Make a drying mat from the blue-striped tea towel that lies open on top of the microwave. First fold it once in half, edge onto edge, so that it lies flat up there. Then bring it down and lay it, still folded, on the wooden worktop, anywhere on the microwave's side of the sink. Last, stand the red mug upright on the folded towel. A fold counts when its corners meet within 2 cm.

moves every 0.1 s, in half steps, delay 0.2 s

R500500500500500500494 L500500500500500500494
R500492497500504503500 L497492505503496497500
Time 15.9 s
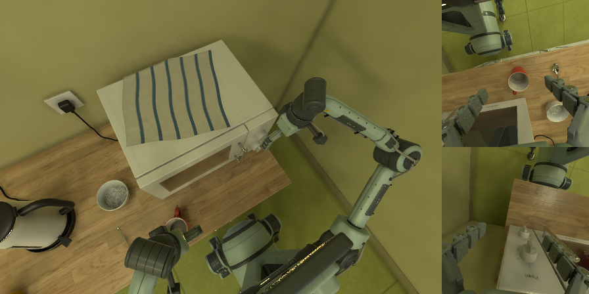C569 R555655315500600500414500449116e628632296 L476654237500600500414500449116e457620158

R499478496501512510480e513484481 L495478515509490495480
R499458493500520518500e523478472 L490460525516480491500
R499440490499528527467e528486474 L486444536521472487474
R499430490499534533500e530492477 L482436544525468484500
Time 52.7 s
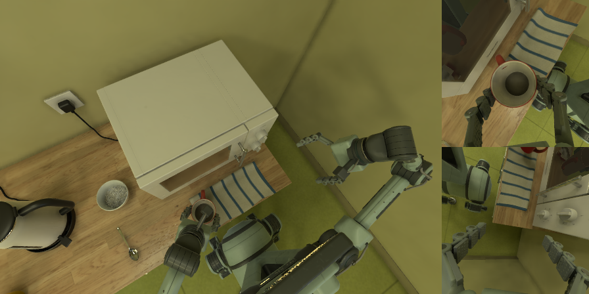C569 R575654296461591510452471583116e660657292 L494680259513590542596500471077e456622154

L579506549e500490589
L553520531e491504566
L522532513e481514540
L504532502e479518521
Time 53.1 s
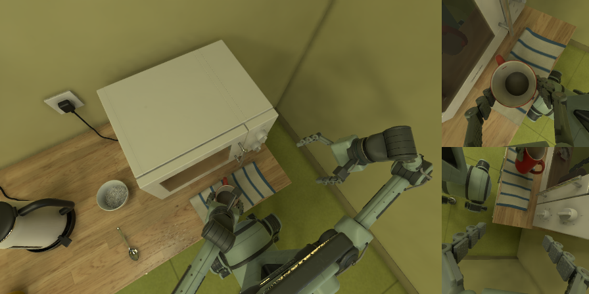C569 R575654296461591510452471583116e660657292 L513681270512590542596500471077e459616174

L500522500e482514513
L500510500e490508506
hold
hold
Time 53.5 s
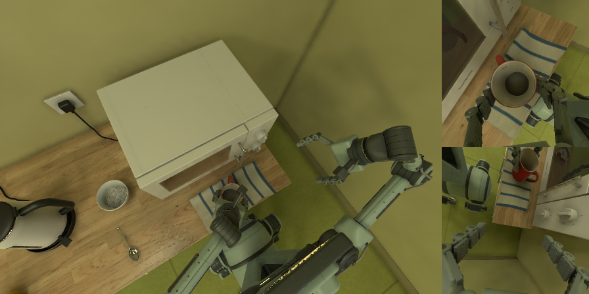C569 R575654296461591510452471583116e660657292 L516687272513589543596500471077e455619180

hold
Le496504501
L500502500500500500533e491508505
Le493506504
hold
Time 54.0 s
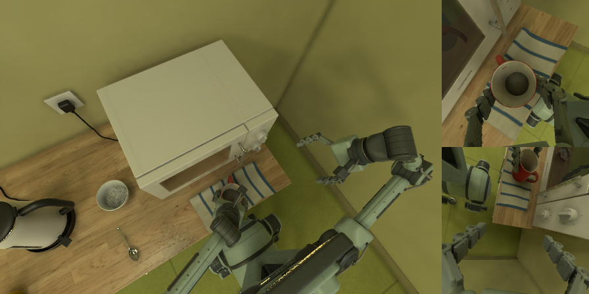C569 R575654296461591510452471583116e660657292 L516688272513589543596500471077e455619181

hold
hold
hold
hold
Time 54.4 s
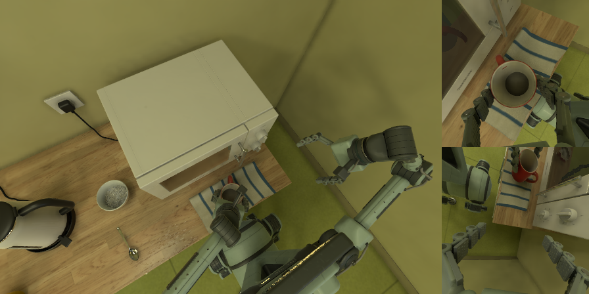C569 R575654296461591510452471583116e660657292 L516688272514589543596500471089e454620181

hold
L500498500
L499482496
L496462493
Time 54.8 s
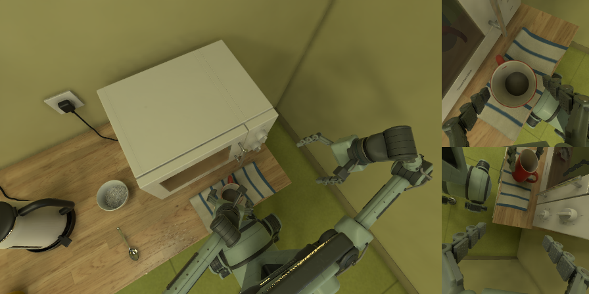C569 R575654296461591510452471583116e660657292 L516688272514589543596500471110e454620181

L494436490
L488418484500500500504e497502471
L477414473e490510464
L462418462500500500503e485518455
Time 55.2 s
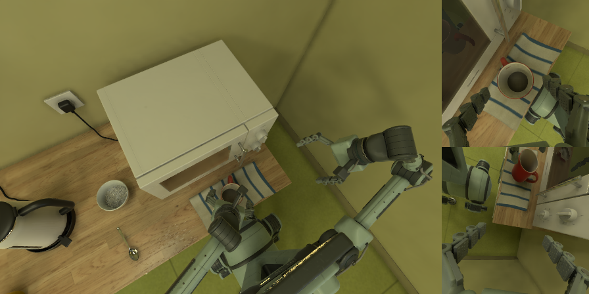C569 R575654296461591510452471583116e660657292 L515677270514589543596500471110e454620178

L450428454e480524449
L443434449500500500505e477528449
L440440449e481528453
L443446452498498501503e486524462
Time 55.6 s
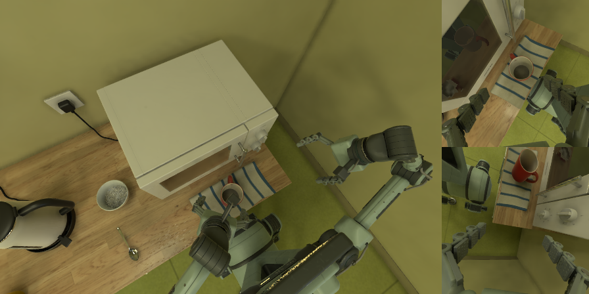C569 R575654296460591510452471583116e660657292 L506660261514589544596499471113e451624168

R500500500 L455458462
L471470475498500501500
L485484486
hold
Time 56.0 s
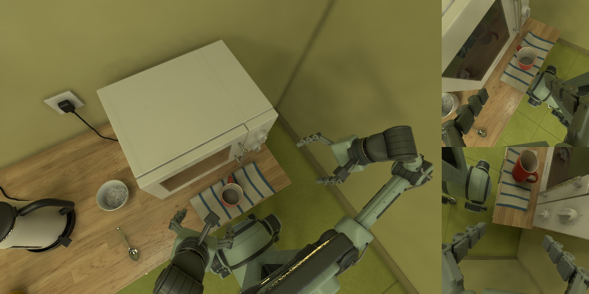C569 R575654295460591510452471583116e660657292 L495649252514589544596499471116e447629159

hold
hold
hold
hold
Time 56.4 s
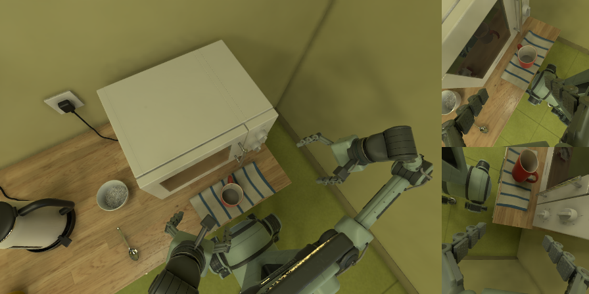C569 R575654295461591510452471583116e660657292 L494648251514589544596500471116e447630158

hold
hold
hold
hold
